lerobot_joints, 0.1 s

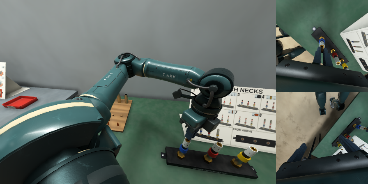R joints 114 48 -67 118 -53 115 -97, 300 -185 341, 0 0 -100, 0 100 0, 110. L joints 103 37 -90 119 -77 92 159, 365 106 177, 0 0 -100, 97 -23 0, 8. Torso joints 378. Base. Head 50 32. Camera 87 69 488, 55 65 -53, 77 -64 0
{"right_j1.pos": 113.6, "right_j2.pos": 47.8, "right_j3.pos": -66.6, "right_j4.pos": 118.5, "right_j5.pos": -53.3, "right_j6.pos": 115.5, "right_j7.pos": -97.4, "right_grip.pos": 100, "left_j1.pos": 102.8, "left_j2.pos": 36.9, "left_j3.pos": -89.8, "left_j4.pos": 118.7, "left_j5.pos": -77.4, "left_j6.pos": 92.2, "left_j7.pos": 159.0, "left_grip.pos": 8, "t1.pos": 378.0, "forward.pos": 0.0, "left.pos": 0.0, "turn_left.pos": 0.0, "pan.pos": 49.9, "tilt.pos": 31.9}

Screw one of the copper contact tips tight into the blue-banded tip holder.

{"right_j1.pos": 113.6, "right_j2.pos": 47.8, "right_j3.pos": -66.7, "right_j4.pos": 118.5, "right_j5.pos": -53.3, "right_j6.pos": 115.5, "right_j7.pos": -97.3, "right_grip.pos": 100, "left_j1.pos": 102.5, "left_j2.pos": 37.0, "left_j3.pos": -90.0, "left_j4.pos": 118.9, "left_j5.pos": -77.9, "left_j6.pos": 91.9, "left_j7.pos": 159.0, "left_grip.pos": 0, "t1.pos": 378.0, "forward.pos": 0.1, "left.pos": -0.1, "turn_left.pos": 0.0, "pan.pos": 49.9, "tilt.pos": 31.9}
